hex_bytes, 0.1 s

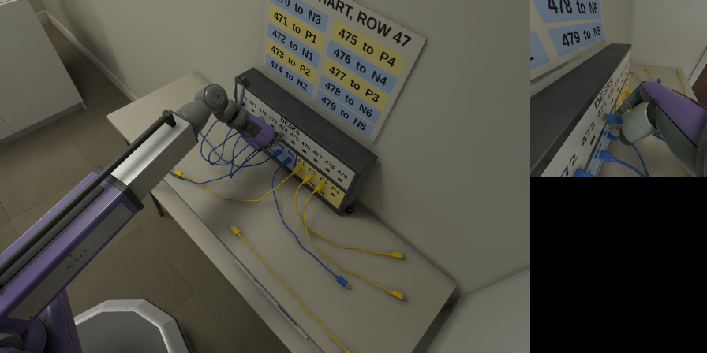R 68 710 629, 44 78 44, 69 2 -72, 0, tips 16 36 121, 16 60 122, 7 32 70, -8 28 64, -17 31 56. Base. Camera 873, 4 82 56, 100 -5 0

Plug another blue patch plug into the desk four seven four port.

800800800800800800FFF8028187E78037EE7F3800800800800800800800800800800800800
